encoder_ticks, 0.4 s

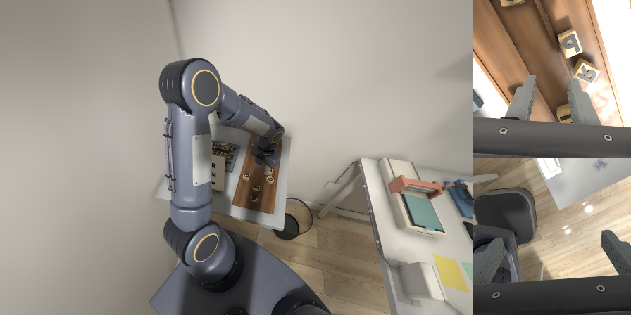R joints 33 -6 16 69 -19 110 -25, 296 -420 1234, 0 0 -100, 0 -100 0, 110. L joints -4 30 0 108 -28 47 17, 437 202 869, 0 0 -100, -12 -99 0, 36. Torso joints 476. Base. Head 36 52. Camera 33 44 1483, 50 36 -79, 59 -81 0
2423,1977,2230,2828,1836,3305,1768,110,2006,2385,2044,3281,1728,2580,2237,36,476,0,0,2048,2458,2639

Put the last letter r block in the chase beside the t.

2423,1977,2230,2828,1837,3305,1767,110,1985,2412,2088,3283,1698,2582,2140,36,476,0,0,2048,2457,2639
